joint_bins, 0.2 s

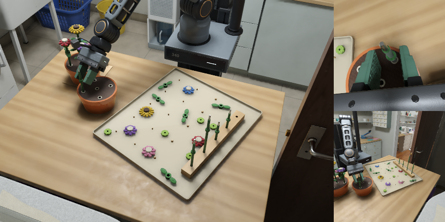R joints 27 31 99 92 10 79, 622 -249 130, 75 -18 -64, -24 -97 0, 31. Torso joints 509. Base. Camera 1383 331 898, -66 -23 -71, -34 94 2

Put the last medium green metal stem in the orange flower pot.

128 122 126 83 129 174 85 128 128 128 128
